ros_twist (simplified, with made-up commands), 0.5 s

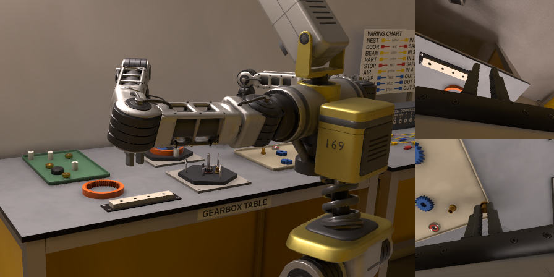R 533 -350 923, 0 -1 -100, 43 90 -1, 11. L 320 330 1021, 0 0 -100, 4 100 0, 20. Base. Camera -666 1165 1409, 65 -72 -25, -73 -68 4

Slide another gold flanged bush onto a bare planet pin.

right_twist: {linear: {x: -0.040, y: 0.206, z: 0.064}, angular: {x: 0.00, y: 0.00, z: 0.00}}
right_gripper: {position: 0.000}
left_twist: {linear: {x: 0.000, y: 0.000, z: 0.000}, angular: {x: 0.00, y: 0.00, z: 0.00}}
left_gripper: {position: 0.020}
cmd_vel: {linear: {x: 0.000, y: 0.000}, angular: {z: 0.000}}
